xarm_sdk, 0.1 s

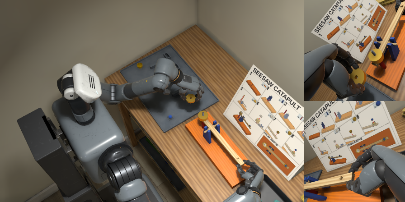R 509 -335 113, 2 93 -37, 97 -11 -23, 7, tips 17 29 123, 25 58 125, 6 45 63, -14 43 56. L 501 20 186, 0 1 -100, -85 53 1, 36, tips 17 -18 124, 26 -70 124, 6 -70 125, -13 -42 57. Camera -1 -751 1562, 21 52 -83, 85 -52 -11
right.set_servo_cartesian([509.3, -335.4, 113.2, -148.9, -64.2, 55.2])
right.set_gripper_position(59)
right.move_thumb(16.9, 28.6, 123.3)
right.move_index(24.5, 58.4, 125.2)
right.move_middle(5.6, 45.0, 63.3)
right.move_ring(-13.6, 43.0, 56.0)
left.set_servo_cartesian([501.3, 19.6, 185.6, 179.7, 0.3, -122.1])
left.set_gripper_position(316)
left.move_thumb(17.1, -17.9, 123.6)
left.move_index(25.6, -70.2, 124.4)
left.move_middle(5.6, -70.0, 124.8)
left.move_ring(-13.5, -41.9, 56.9)

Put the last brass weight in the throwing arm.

right.set_servo_cartesian([509.1, -335.5, 113.3, -148.7, -64.2, 55.1])
right.set_gripper_position(0)
right.move_thumb(20.9, 44.8, 118.4)
right.move_index(23.5, 42.7, 119.2)
right.move_middle(5.6, 45.1, 63.3)
right.move_ring(-13.5, 43.1, 56.0)
left.set_servo_cartesian([504.6, -14.0, 201.0, 180.0, -0.1, -126.8])
left.set_gripper_position(187)
left.move_thumb(18.1, -33.9, 120.5)
left.move_index(24.7, -61.7, 122.5)
left.move_middle(5.6, -60.5, 121.8)
left.move_ring(-13.2, -41.1, 57.3)
